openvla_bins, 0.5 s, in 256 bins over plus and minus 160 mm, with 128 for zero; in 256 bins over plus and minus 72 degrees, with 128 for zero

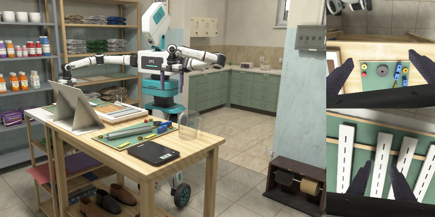R -747 -68 2202, -1 97 26, 67 -19 72, 43. L 55 -122 1797, -1 96 26, 82 16 -55, 128. Base. Camera 572, 1 -96 -26

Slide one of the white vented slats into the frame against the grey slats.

129 145 133 128 128 128 86 128 128 128 128 128 128 255 128 128 128
